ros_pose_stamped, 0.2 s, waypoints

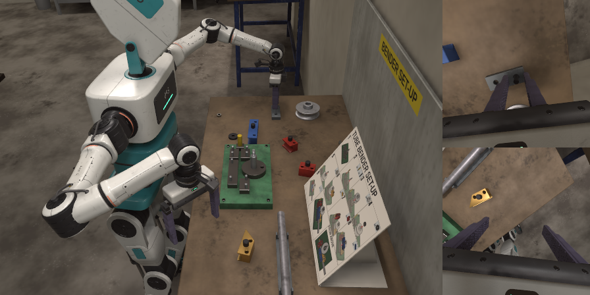R 330 -389 208, 0 0 -100, -63 -78 0, 128. L 455 537 40, 0 0 -100, 0 100 0, 36. Base. Camera 602 -1100 1038, -20 77 -60, 98 21 -6
right_pose: {position: {x: 0.3302, y: -0.3889, z: 0.2083}, orientation: {x: -0.942, y: 0.335, z: 0.000, w: 0.001}}
right_gripper: {position: 0.1280}
left_pose: {position: {x: 0.4552, y: 0.5370, z: 0.0399}, orientation: {x: -0.001, y: 1.000, z: 0.000, w: 0.000}}
left_gripper: {position: 0.0358}
base: {forward: 0.0000, left: 0.0000, turn_left: 0.000}

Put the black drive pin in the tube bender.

right_pose: {position: {x: 0.3303, y: -0.3889, z: 0.2082}, orientation: {x: -0.942, y: 0.335, z: 0.000, w: 0.001}}
left_pose: {position: {x: 0.4553, y: 0.5371, z: 0.0400}, orientation: {x: -0.001, y: 1.000, z: 0.000, w: 0.001}}
left_gripper: {position: 0.0000}
